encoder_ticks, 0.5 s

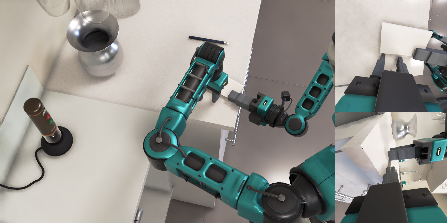R joints 76 12 -124 114 155 86 -154, 438 61 924, 90 42 -12, 11 5 99, 2. L joints 82 31 -85 91 83 -91 -7, 483 119 929, 0 0 -100, -92 -39 0, 35. Torso joints 203. Camera -94 521 2168, 42 -19 -89, -51 -86 -6
2908,2183,639,3343,3810,3023,290,2,2980,2398,1082,3086,2991,1014,1968,35,203

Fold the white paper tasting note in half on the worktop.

2909,2184,640,3345,3813,3022,289,0,2972,2394,1078,3078,2985,1022,1954,35,203
